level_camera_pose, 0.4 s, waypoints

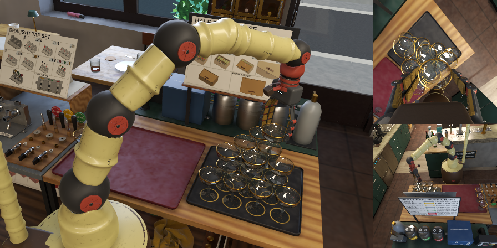R 353 600 930, 0 100 0, 52 0 -85, 89. Camera 944, 4 54 84, 100 -7 0
R588650482500600500552500415089

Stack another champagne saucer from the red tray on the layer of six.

R588651482500600500552500415100
